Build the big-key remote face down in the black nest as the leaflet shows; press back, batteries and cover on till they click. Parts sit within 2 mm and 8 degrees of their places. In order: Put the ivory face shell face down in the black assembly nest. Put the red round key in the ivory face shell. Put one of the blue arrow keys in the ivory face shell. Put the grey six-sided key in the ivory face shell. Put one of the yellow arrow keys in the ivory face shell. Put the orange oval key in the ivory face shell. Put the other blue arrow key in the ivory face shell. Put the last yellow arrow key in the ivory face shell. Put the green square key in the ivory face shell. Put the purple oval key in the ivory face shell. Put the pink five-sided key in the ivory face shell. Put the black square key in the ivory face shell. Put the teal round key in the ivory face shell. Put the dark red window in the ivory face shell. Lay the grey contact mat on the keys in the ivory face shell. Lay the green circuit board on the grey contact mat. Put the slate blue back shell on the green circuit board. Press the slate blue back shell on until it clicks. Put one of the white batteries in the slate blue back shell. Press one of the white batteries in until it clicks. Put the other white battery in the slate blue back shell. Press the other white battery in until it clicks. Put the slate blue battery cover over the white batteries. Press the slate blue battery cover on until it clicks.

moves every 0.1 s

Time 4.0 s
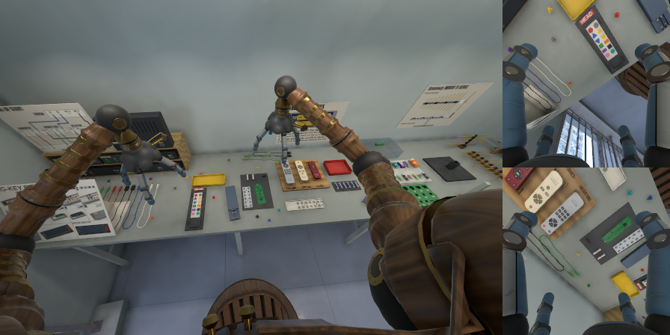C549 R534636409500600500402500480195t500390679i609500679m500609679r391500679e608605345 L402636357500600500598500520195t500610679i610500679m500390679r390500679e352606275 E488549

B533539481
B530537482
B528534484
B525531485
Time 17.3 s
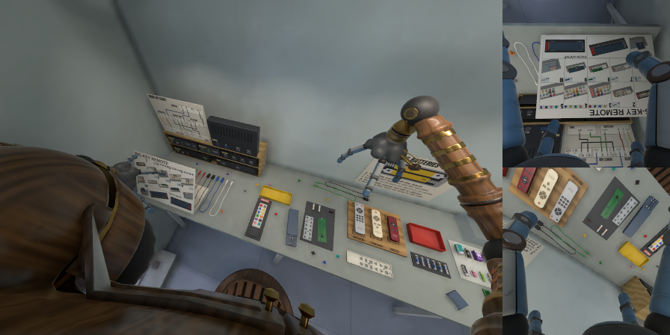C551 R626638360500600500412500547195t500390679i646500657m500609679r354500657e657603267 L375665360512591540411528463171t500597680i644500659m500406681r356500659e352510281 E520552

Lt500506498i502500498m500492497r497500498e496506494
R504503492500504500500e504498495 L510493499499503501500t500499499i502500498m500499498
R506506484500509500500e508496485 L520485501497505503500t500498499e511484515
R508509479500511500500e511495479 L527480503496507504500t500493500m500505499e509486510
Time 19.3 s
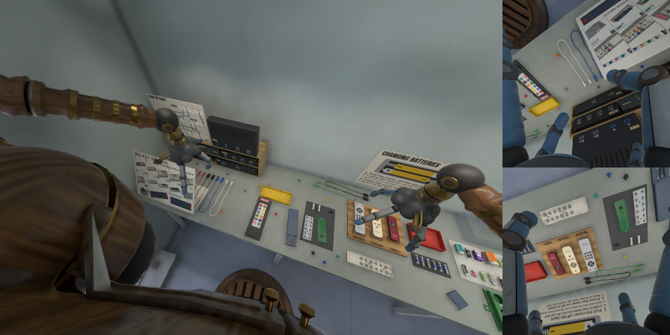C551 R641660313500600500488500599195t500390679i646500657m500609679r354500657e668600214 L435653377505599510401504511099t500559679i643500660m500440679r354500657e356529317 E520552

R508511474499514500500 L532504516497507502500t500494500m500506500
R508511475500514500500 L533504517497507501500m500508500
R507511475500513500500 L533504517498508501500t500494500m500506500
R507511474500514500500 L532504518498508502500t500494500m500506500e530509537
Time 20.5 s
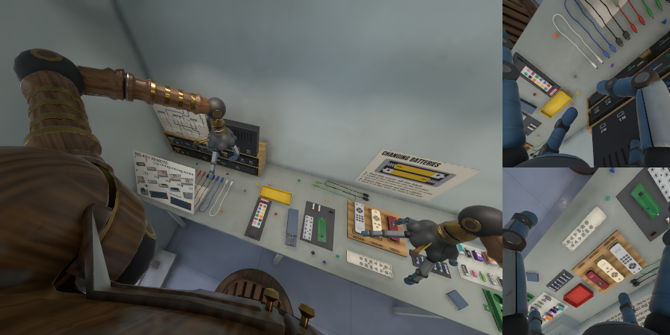C551 R648671289500600500535500594195t500390679i646500657m500609679r354500657e658607185 L467659396500600500406500534044t500533670i641500662m500469670r359500662e385540353 E520552

L499500500500501500500t500486492i492500506m500520489r508500506
Lt500509502i500500499m500493497r496500497
Lt500512502i508500493m500482504r491500493
Lt500515505m500479509
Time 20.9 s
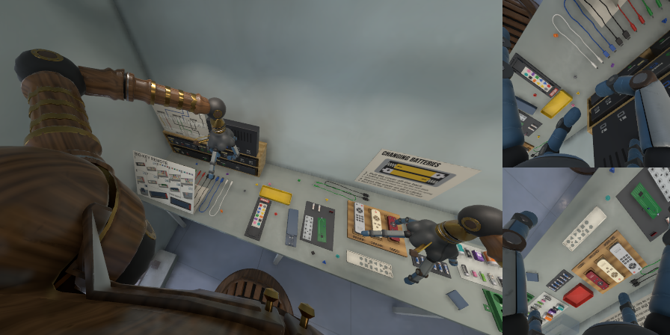C551 R648671289500600500535500594195t500390679i646500657m500609679r354500657e658607185 L467659396500600500406500535046t500535668i642500661m500470665r360500662e385541353 E520552

Lt500507503m500487507r497500498
R499498498 L499499500t500504503r496500497
Lt500504503
R499499499 Lt500502501r496500496
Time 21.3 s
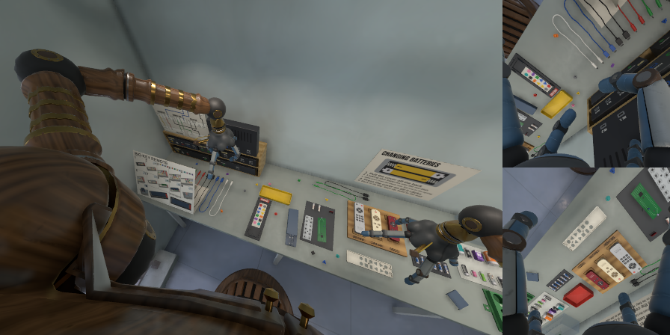C551 R648671289500600500535500594195t500390679i646500657m500609679r354500657e658607185 L467659396500600500406500535061t500541672i646500658m500461671r359500662e385541353 E520552

Lt500498498r495500495
Lr492500493
Lt500499499r491500492
R499502499 L499502499r490500491
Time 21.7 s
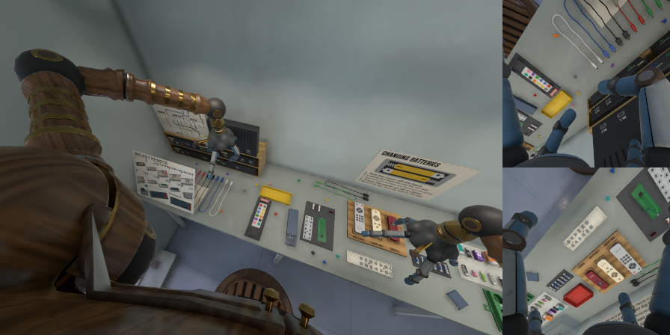C551 R648671289500600500535500594195t500390679i646500657m500609679r354500657e658607185 L467659396500600500406500535059t500539670i646500658m500460671r359500662e385541353 E520552

R499508499e501508502 L499508500t500501501e501510501
R499515499e501516502 L500515501r492501491e501518501
R499521500e501522502 L500522501r491501491e502524502
R500525501e500524502 L500527502r491500490e503527503
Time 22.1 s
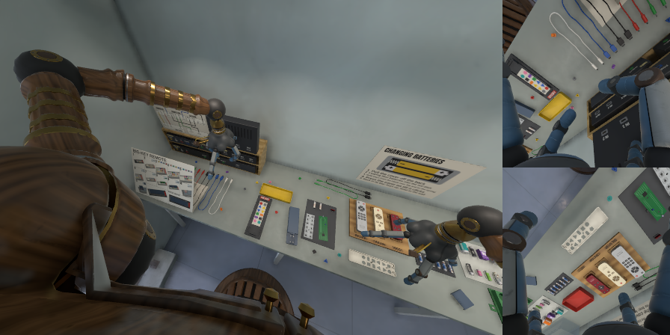C551 R648672289500600500535500594195t500390679i646500657m500609679r354500657e658606186 L467660396500600501406500535060t500540671i646500658m500460671r357500661e384540353 E520552

R500527500e499525502 L500528501r490500489e503528504
R499523499e500522501 L500524501e503525503
R499521499e500521501 L500522501r489500488e503523503
R499518499e501520502 L499519501r488500487e503522503
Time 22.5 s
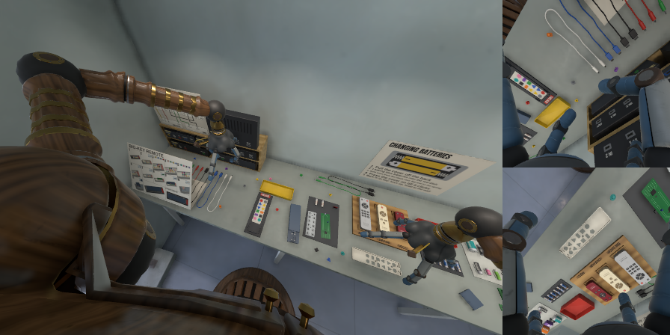C551 R648673289500600500535500594195t500390679i646500657m500609679r354500657e658607186 L467661396500600501406500535060t500540671i646500658m500460671r357500661e384541353 E520552

R499519500e501520502 L500520501e503522503
R499519500e501520502 L500520502r488499486e504522503
R499519500e501521502 L500521502r488499486e504523503
R500520499e501522502 L500522502r487499485e503524503
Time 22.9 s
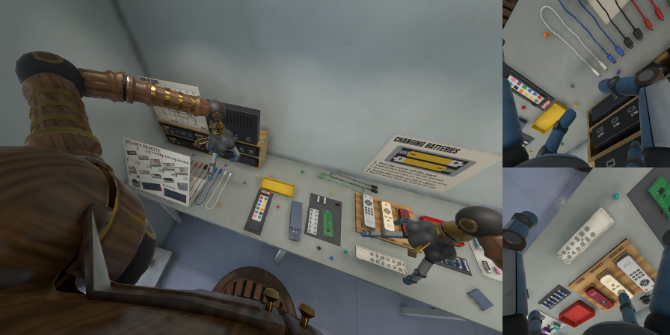C551 R648672289500600500535500594195t500390679i646500657m500609679r354500657e658606186 L467661396500600502406500535060t500540671i646500658m500460671r357500660e384540353 E520552

R500519499e501521502 L500520502r486500483e503523503
R499514500e502518502 L500515502r485500482e504519503
R499506500 L500508503r485500482
Lr485500482
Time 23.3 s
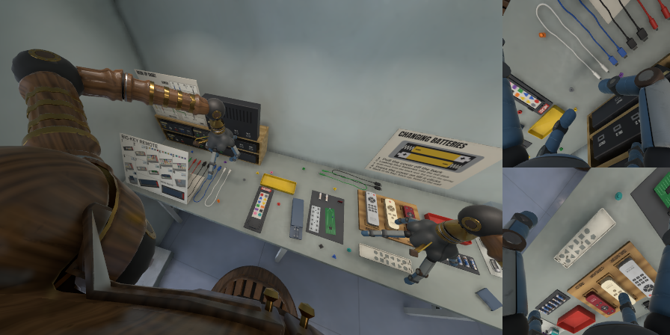C551 R648671289500600500535500594195t500390679i646500657m500609679r354500657e658607186 L466659396500600501406500535060t500540671i646500658m500460671r355499658e384541353 E520552

L501499502r484501481
Lr484501481
hold
Rt500501500m500499500 Lr487500483
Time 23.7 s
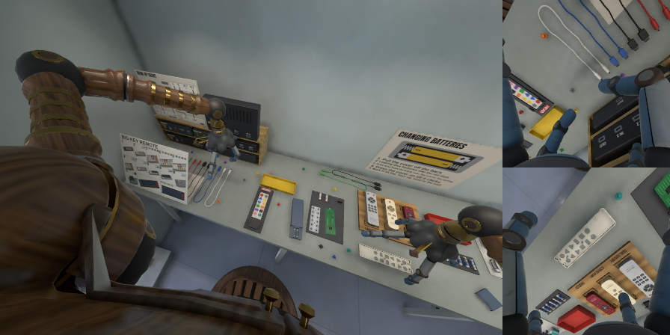C551 R648671289500600500535500594195t500390679i646500657m500609679r354500657e658607186 L466660396499600499406500535060t500540671i646500658m500460671r354500657e385541353 E520552

R500503500t500505500m500495500 Lr487500483
R499508500t500506500m500494500 Lr487500483
R499513499t500510500m500490500 Lr487500483
R499516498t500510500m500489500 Lr487500483
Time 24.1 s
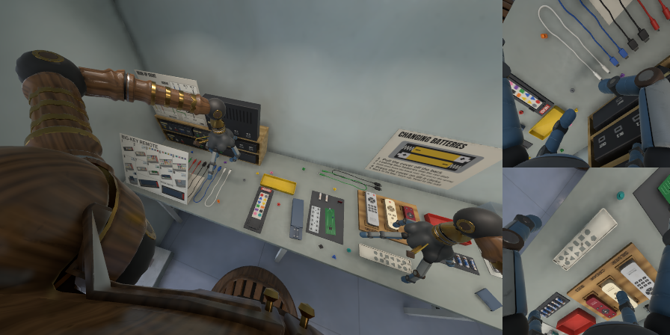C551 R648675289500600500535500594181t500399679i646500657m500600679r354500657e657609185 L466660396499600499406500535060t500540671i646500658m500460671r354500657e385541353 E520552

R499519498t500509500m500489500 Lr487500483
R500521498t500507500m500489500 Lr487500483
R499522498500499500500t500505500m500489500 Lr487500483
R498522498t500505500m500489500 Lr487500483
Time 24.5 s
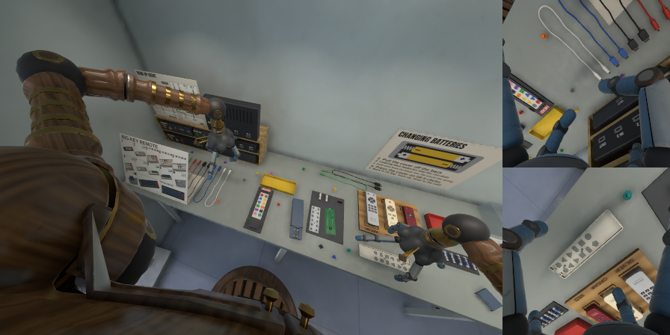C551 R648685288500600500534501594158t500409679i646500657m500587679r354500657e655613185 L466660396499600499406500535060t500540671i646500658m500460671r354500657e385541353 E520552

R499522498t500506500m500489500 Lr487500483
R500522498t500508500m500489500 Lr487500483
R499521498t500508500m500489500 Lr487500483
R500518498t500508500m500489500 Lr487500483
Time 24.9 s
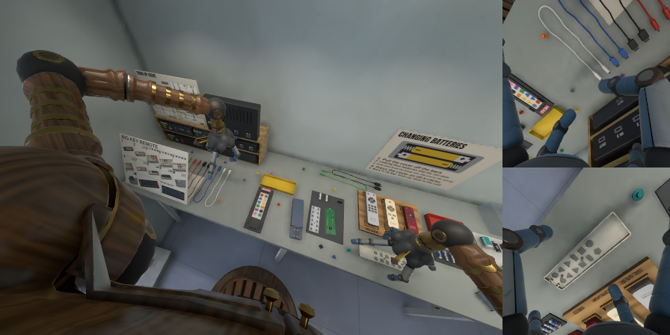C551 R647695288500600500534501594136t500418679i646500657m500574679r354500657e652617184 L466660396499600499406500535060t500540671i646500658m500460671r354500657e385541353 E520552

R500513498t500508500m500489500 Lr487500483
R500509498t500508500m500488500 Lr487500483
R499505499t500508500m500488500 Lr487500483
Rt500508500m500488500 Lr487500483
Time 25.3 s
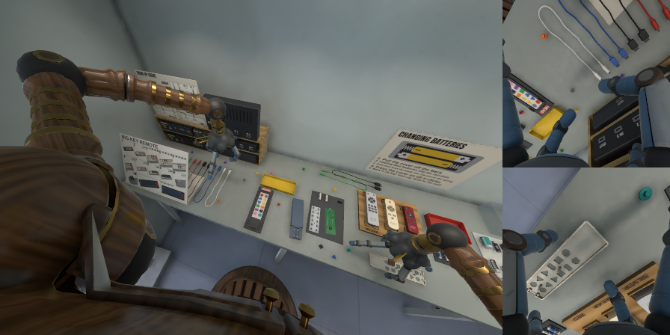C551 R648698288500600500534500594113t500427679i646500657m500560679r354500657e651618184 L466660396499600499406500535060t500540671i646500658m500460671r353500657e385541353 E520552

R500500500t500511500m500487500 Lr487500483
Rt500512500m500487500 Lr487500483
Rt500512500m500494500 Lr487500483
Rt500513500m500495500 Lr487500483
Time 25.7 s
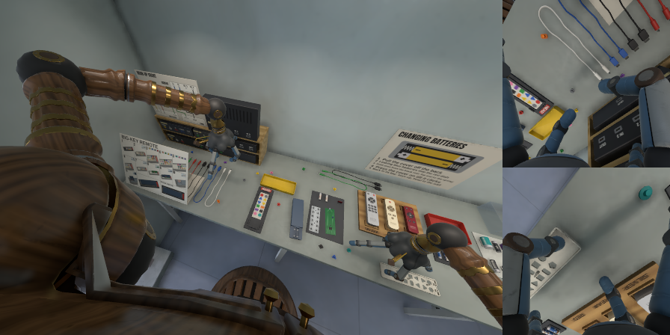C551 R648698288500600500534500594087t500441679i646500657m500548679r354500657e651618184 L466660396499600499406500535060t500540671i646500658m500460671r353500657e385541353 E520552

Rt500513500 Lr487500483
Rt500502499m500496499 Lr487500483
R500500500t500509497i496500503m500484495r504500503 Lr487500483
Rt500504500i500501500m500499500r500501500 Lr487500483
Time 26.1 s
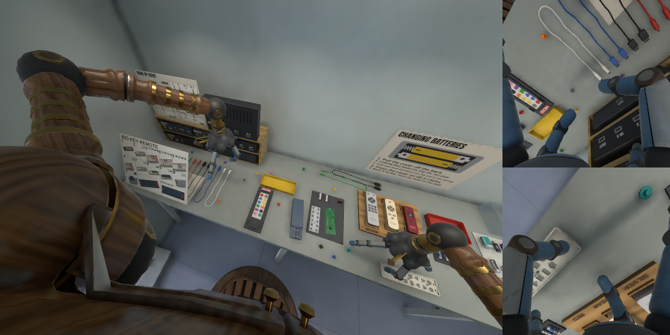C551 R648698288500600500534500594068t500452678i644500659m500539677r356500659e651618184 L466660396499600499406500535060t500540671i646500658m500460671r353500657e385541353 E520552

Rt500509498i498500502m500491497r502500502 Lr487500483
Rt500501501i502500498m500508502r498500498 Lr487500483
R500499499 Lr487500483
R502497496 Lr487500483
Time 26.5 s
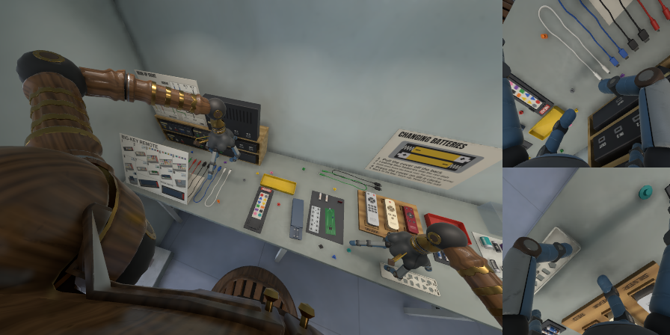C551 R648698288500600500534500594069t500455678i645500658m500544678r355500658e651618184 L466660396499600499406500535060t500540671i646500658m500460671r353500657e385541353 E520552

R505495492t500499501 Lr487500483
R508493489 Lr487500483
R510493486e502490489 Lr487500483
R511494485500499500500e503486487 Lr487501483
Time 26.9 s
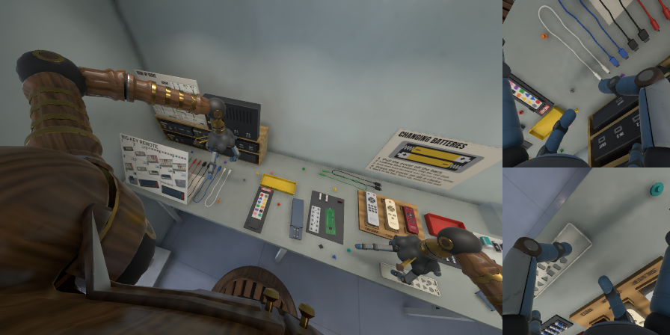C551 R652695283500600500534500594072t500454679i645500657m500546679r355500657e651615180 L466660396499600499406500535060t500540671i646500658m500460671r353500657e385541353 E520552

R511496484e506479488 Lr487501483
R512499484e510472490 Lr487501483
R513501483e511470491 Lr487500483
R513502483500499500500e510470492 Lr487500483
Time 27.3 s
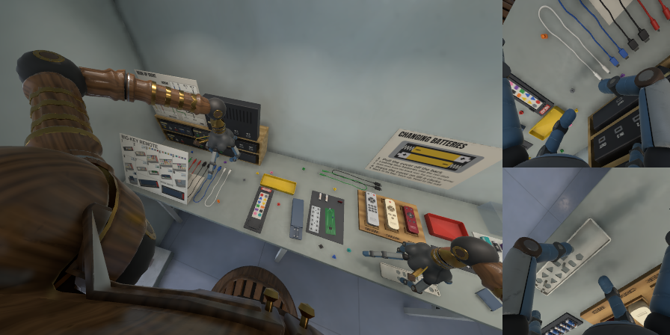C551 R657695276500600500533500595072t500454679i645500657m500546679r354500657e654604175 L466660396499600499406500535060t500540671i646500658m500460671r353500657e385541353 E520552

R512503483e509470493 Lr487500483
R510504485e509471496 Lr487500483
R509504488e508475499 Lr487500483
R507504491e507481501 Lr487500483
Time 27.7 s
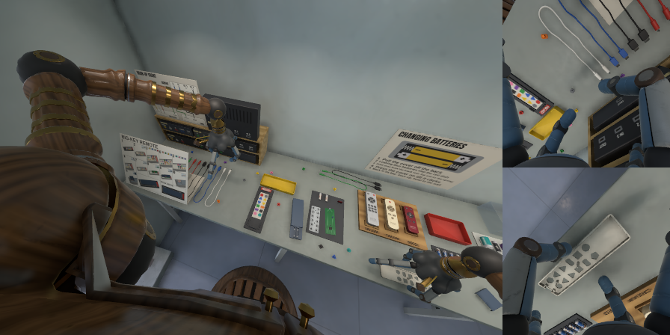C551 R662698270500600500532500595072t500454679i645500657m500546679r354500657e658592172 L466660396499600499406500535060t500540671i646500658m500460671r353500657e385541353 E520552

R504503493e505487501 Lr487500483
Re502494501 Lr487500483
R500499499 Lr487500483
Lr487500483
